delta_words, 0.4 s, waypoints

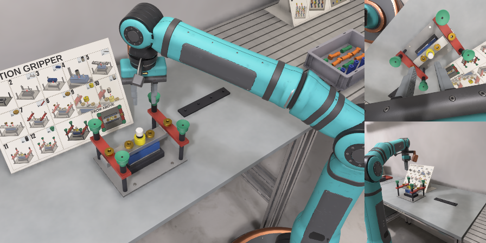R -68 744 805, 0 100 0, -99 0 -16, 38. Base. Camera 1031, 3 72 70, 100 -4 0

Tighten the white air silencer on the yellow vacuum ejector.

R left 8 down 21 away 11 ccw 28
